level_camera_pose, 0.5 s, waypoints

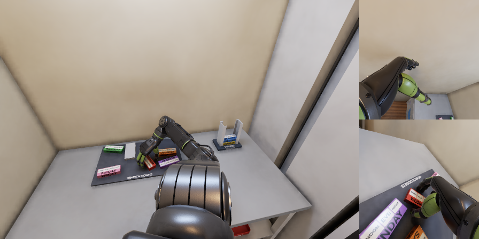R -155 620 538, -10 99 -8, -79 -12 -60, 58, tips 15 10 125, 24 84 126, 6 83 125, -10 40 66, -21 39 59. L -414 -98 -56, -29 59 75, 90 -10 43, 96, tips 15 12 123, 21 -106 124, 4 -106 125, -13 -107 122, -28 -104 102. Base. Head -79 33. Camera 1448, 0 55 83, 100 0 0
R461655384490599492421488440058t500500500i500500500m500500500r500500500l500500500 L397475236471559575590490543096t500500500i500500500m500500500r500500500l500500500 B500500500 E500500

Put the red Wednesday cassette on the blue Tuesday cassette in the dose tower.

R461655384490599493421488440049t500505500i500496500m500495500
